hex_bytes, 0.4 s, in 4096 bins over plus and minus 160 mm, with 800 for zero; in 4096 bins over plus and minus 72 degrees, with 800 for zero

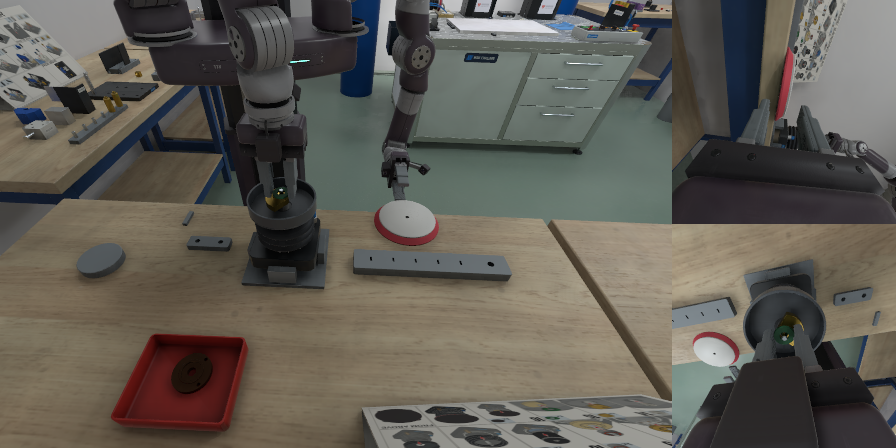R -90 318 431, 0 100 0, -100 0 5, 29. L 182 490 660, -5 0 -100, 0 -100 0, 40. Base. Camera 499, 1 68 73, 100 -2 0

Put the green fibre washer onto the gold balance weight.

7FE803823800800800C06800800800800800800927800800800
